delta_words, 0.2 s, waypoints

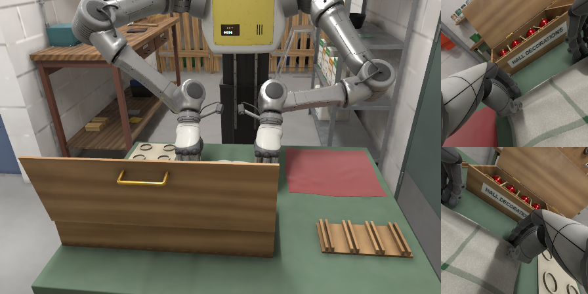R -85 520 816, 5 99 -11, -12 -10 -99, 19, tips 15 32 134, 25 67 135, 7 67 136, -11 67 132. L 93 520 795, -7 99 -9, 11 10 99, 19, tips 15 -31 134, 25 -67 135, 6 -67 135, -11 -67 132. Base. Camera 539, -1 47 88, 100 3 0

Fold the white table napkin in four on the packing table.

R right 0 open 9t499494500i500504500m500504500r500504500 L away 1 open 11t499507500i500495500m500495500r500495500
